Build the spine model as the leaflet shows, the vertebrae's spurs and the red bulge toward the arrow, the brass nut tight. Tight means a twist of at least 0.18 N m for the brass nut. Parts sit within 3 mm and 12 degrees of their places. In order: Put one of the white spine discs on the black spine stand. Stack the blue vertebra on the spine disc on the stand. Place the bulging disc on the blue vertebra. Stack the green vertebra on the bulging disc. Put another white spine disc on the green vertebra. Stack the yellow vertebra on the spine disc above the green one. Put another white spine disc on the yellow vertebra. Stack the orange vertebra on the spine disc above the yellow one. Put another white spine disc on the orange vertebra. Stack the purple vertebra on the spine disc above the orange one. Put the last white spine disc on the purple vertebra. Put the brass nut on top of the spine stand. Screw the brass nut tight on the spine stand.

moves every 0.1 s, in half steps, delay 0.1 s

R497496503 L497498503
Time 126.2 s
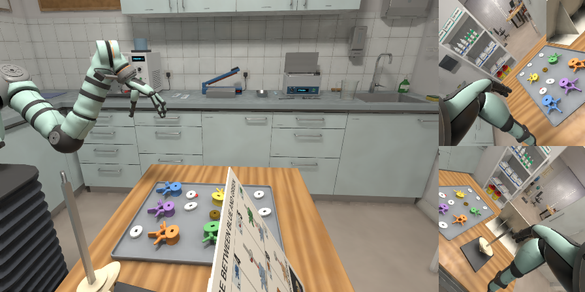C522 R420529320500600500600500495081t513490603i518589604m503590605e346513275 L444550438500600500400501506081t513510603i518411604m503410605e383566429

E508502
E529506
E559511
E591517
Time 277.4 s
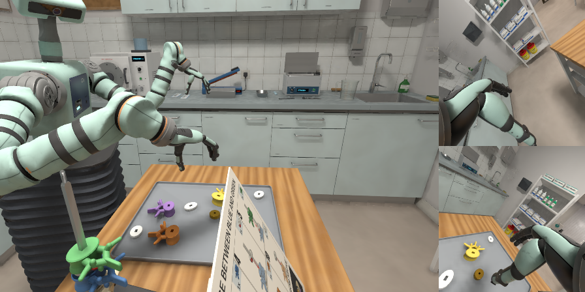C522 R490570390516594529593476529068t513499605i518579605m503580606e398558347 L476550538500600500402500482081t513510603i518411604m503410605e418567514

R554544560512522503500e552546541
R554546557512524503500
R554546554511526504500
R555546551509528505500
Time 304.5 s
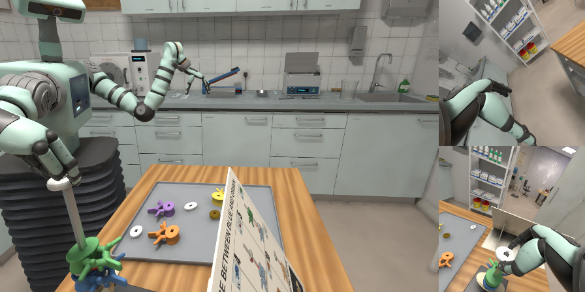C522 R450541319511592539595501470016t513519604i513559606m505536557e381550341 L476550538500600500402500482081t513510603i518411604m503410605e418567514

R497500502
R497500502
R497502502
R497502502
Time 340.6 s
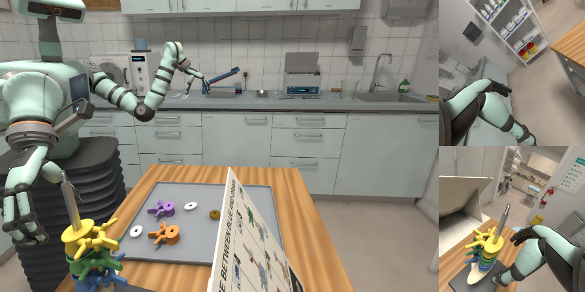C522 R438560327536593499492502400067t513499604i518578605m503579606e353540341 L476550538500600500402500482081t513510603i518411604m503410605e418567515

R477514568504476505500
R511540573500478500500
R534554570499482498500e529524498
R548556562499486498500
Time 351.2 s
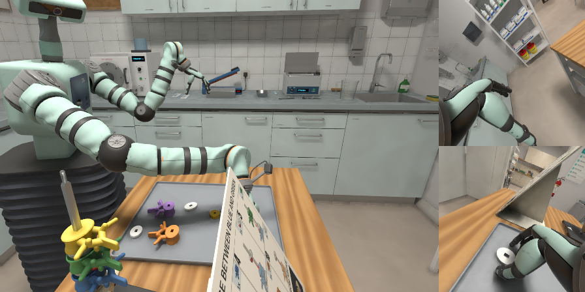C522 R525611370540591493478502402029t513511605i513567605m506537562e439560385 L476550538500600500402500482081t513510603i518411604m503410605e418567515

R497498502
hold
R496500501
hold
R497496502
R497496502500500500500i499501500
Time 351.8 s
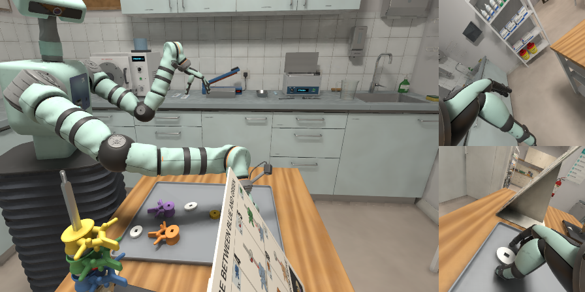C522 R525612370540591493478501402029t513511605i513567605m506537562e439560386 L476550538500600500402500482081t513510603i518411604m503410605e418567515

hold
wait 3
Rt500503500i500497500
Rt500505500i500495500
Rt500505500
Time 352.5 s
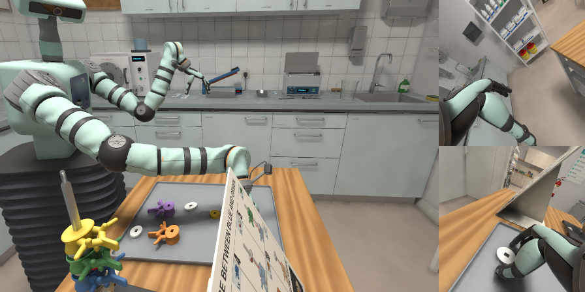C522 R525612370540591492478501402026t513513605i513566605m506537562e439560386 L476550538500600500402500482081t513510603i518411604m503410605e418567515

Rt500505500i500495500
R498498501t500505500i500495500
Rt500505500i500495500
Rt500505500i500495500
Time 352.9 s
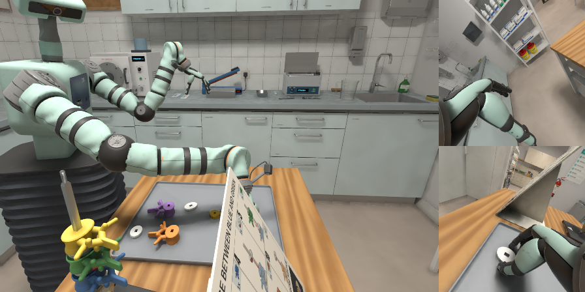C522 R525612370540591492478501402018t513519605i513561606m506537562e439560386 L476550538501600500402500482081t513510603i518411604m503410605e418567515

Rt500505500i500494500
R497498502t500502499i500496499
Rt500506498i500492498m500500499
Rt500510497i501489497m500500497
Ri501490498
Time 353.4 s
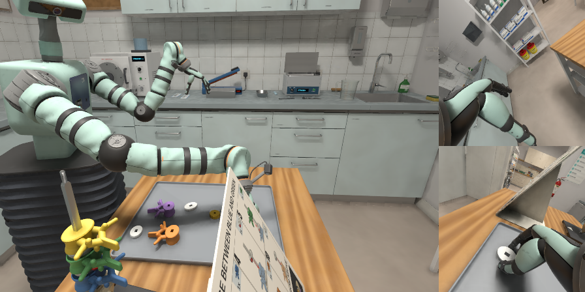C522 R525612370540591492478501402016t513520604i513559605m506537562e439560386 L476550538500600500402500482081t513510603i518411604m503410605e418567515

Rm500500497
Rm500500497
Rt501509498
hold
Rm500500497
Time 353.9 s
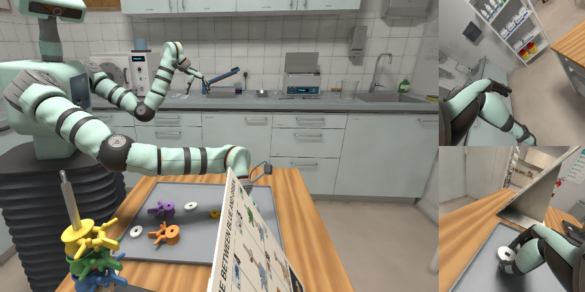C522 R525612370540591492478501402015t513521604i513559605m506537557e439560386 L476550538500600500402500482081t513510603i518411604m503410605e418567515

hold
hold
Rm500501498
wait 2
R497494502
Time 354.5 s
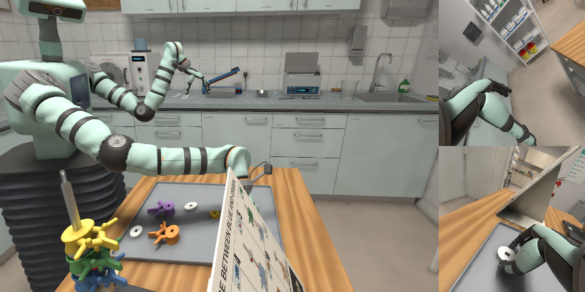C522 R525612370540591492478501402015t513521604i513559605m506538553e439560386 L476550538500600500402500482081t513510603i518411604m503410605e418567515

R497490502
R496486501t501508498i501492498
R496482501t500505499i500495499
R496476501t500504499m500500502
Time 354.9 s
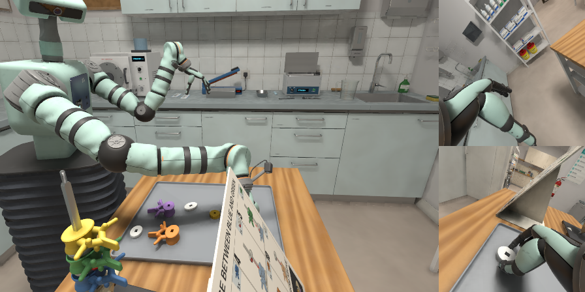C522 R525610370540591493478502402016t513521604i513560605m506538553e439560385 L476550538500600500402500482081t513510603i518411604m503410605e418567515

R496468501i501496499
R497458500m500499503
R497448502
R495434504500496500500
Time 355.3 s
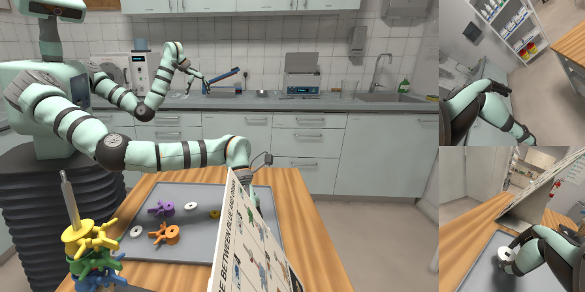C522 R525602370540591493478502402016t513520604i513560605m506537556e439558383 L476550538500600500402500482081t513510603i518411604m503410605e418567515

R491422505500490500500i500495499
R486420505498482501500t500506499i500494499
R484420505498478501500t500507499i500493499m500500499e486476463
R482422506500474500500t501508499i501492499e484472459
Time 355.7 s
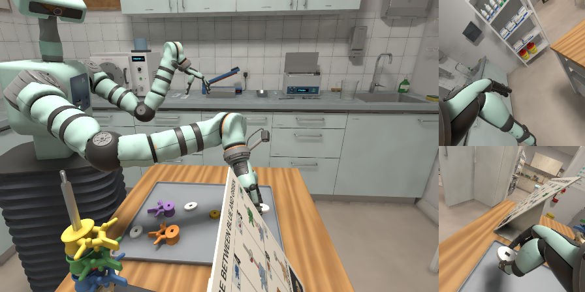C522 R523585371540591497490501400015t513520604i512560605m506537556e436554375 L476550538500600500402500482081t513510603i518411604m503410605e418567514

R481422507500472500500t501509498i502491498m500500498
R479422506498470501500t501510498i502490498
R478424507498468501500m500501498
R478422507500466500500
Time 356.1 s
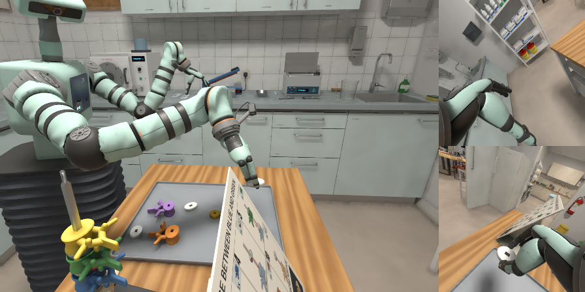C522 R519569373540592505513500401015t513521604i513559605m506537554e431548366 L476550538500600500402500482081t513510603i518411604m503410605e418567515

R479420506500466500500
R479422506500466503500
R478424507500466503500
R476424508500466500500t500508498i500492498m500500499
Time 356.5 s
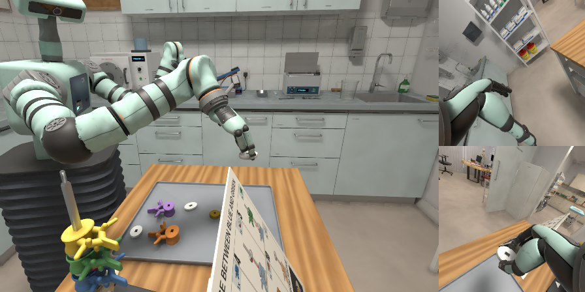C522 R515552374536592515538500408015t513521604i513559605m506538553e427541360 L476550538500600500402500482081t513510603i518411604m503410605e418567515

R475424507500464500500t501509498i501491498
R471428502500464500500
R470428498500466500500t501508498i501492498
R467430493500466500500t501509498i501491498
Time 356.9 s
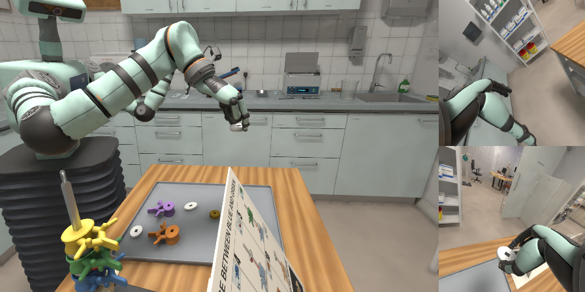C522 R509537375531592524562499421016t513520604i513559605m506538552e422534355 L476550538500600500402500482081t513510603i518411604m503410605e418567515

R463436488500466500500i500492498
R457440480500466500500t500507499i500493499m500500501
R451444472500466500500t501508499i501492499
R446452466500470500500t500509498i501491498
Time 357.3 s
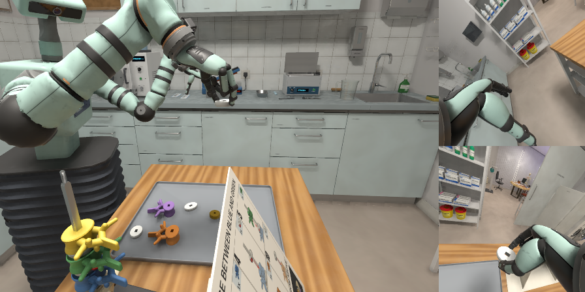C522 R500524370524592531580499440016t513520605i512559605m506538553e415529350 L476550538500600500402500482081t513510603i518411604m503410605e418567515

R442460461501472502500t501510498e469498483
R441470457501476502500m500500499
R442480451500480503500
R442490448500484503500
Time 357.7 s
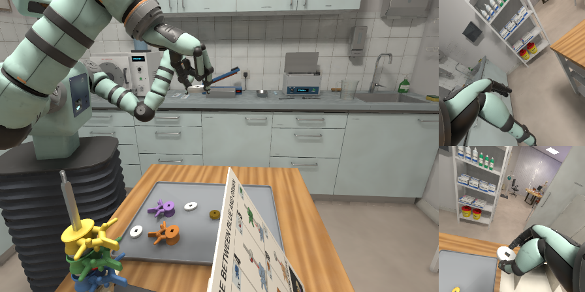C522 R488518361518592535590499456016t513520605i512559605m506538553e407530346 L476550538500600500402500482081t513510603i518411604m503410605e418567515

R444498447501486502500
R444504444501488502500e482530493
R444506444500490503500
R446510446500492503500
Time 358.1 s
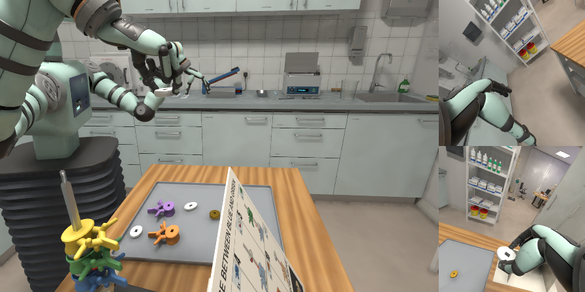C522 R476518348515592538594499466016t513520605i512559605m506538552e402536344 L476550538500600500402500482081t513510603i518411604m503410605e418567515

R446510446500492503500
R446512446500492503500
R447512445500492503500
R448514446501492504500e484506495
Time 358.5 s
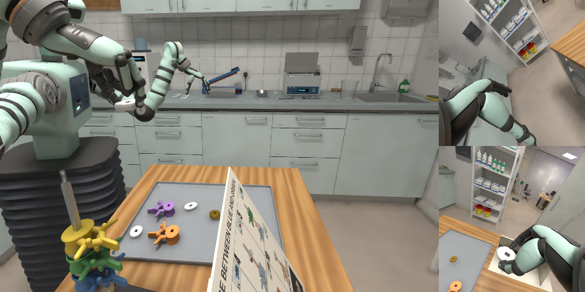C522 R464521336512591539596499472016t513520605i512559605m506538552e396539342 L476550538500600500402500482081t513510603i518411604m503410605e418567515

R447516448501494504500e475506494
R447522448500494503500e461500489
R448526449500494503500t500510497e461504492
R461532462500496503500e474510495
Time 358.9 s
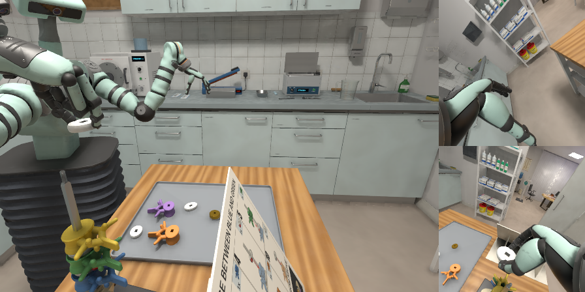C522 R453526324509591540597501478015t513521604i512559605m506538552e389540340 L476550538500600500402500482081t513510603i518411604m503410605e418567515

R474536477e486524501
R486532488t499508499i501492499e491524502
R492524493t499505499i501495499m500500501e494518502
R494512499t499504500i501496500m500500502e494506499
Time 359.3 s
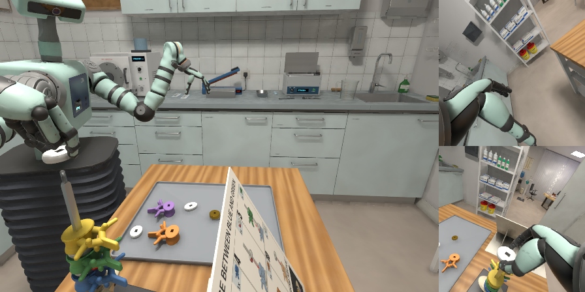C522 R450533320508591540598501478016t512520604i512559605m506538552e386545341 L476551538500600500402500482081t513510603i518411604m503410605e418567515

Rt500504499m500499503e497500500
Rm500499503
Ri501495499
hold
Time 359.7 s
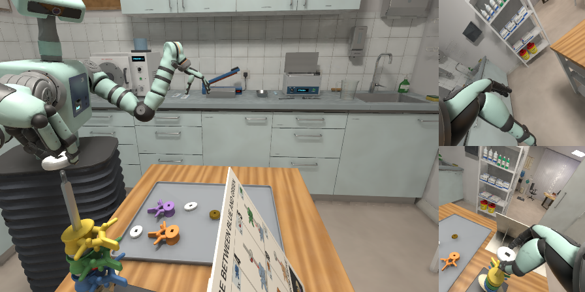C522 R450534320507591540598502478016t512520604i513560606m506537556e385545340 L476550538501600500402500482081t513510603i518411604m503410605e418567515

R497498500
R496500498500502500500
R496500498
R497502500500504500500
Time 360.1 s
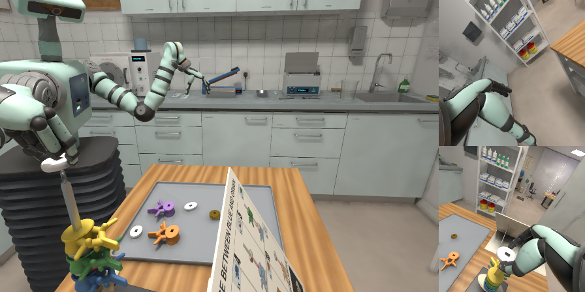C522 R450534320508591540597502477016t512520604i513559605m506537556e385545341 L476550538500600500402500482081t513510603i518411604m503410605e418567515

R497502502
R497502502
R497502502t502505499i500496499m500500501
R497500502
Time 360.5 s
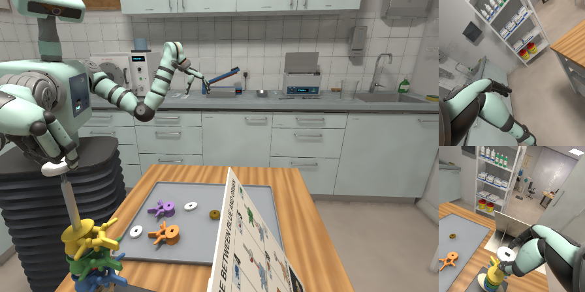C522 R450536320508591540597502476016t512520604i513559605m506537556e385547341 L476550538500600500402500482081t513510603i518411604m503410605e418567515

R497498502
R497498502
R497498502
R497498502
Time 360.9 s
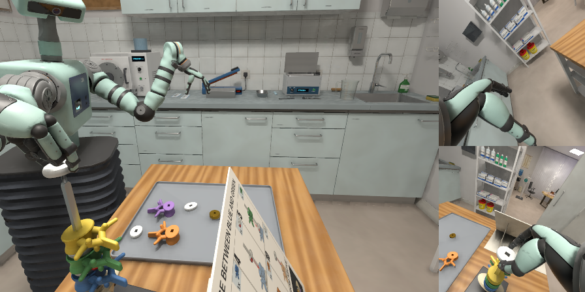C522 R450536320508591540597502476016t513520604i513560605m506537557e385547341 L476550538500600500402500482081t513510603i518411604m503410605e418567515

R497500502
hold
R498498501
R498500501
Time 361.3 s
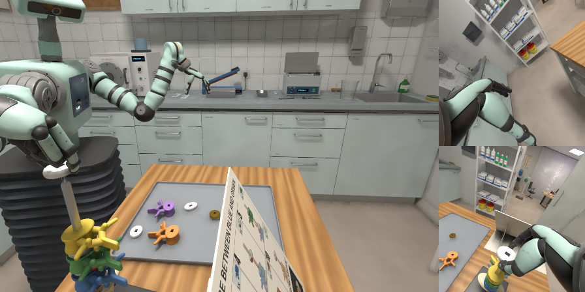C522 R450537320508591540597502476016t513520604i513560605m506537557e385547341 L476550538500600500402500482081t513510603i518411604m503410605e418567515

hold
R496498501
R496500501t499504499
R497500502
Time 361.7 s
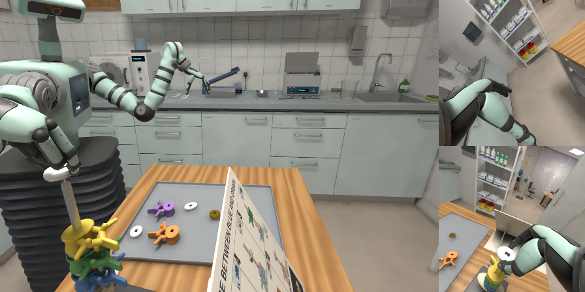C522 R450537319508591540597502476016t513520604i513560605m506537557e385548341 L476550538500600500402500482081t513510603i518411604m503410605e418567515

R497500502
R497500502
R497500502
R497500502
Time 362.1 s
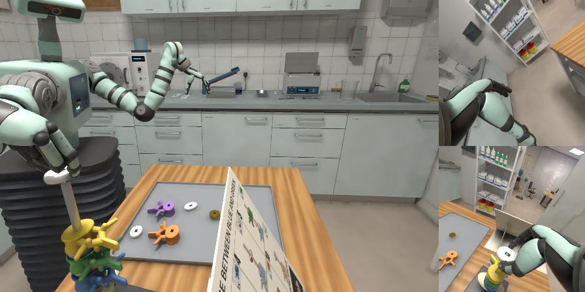C522 R450538320508591540597502476016t512520604i513560605m506537557e384549341 L476550538500600500402500482081t513510603i518411604m503410605e418567515

hold
hold
R497496502
hold
hold
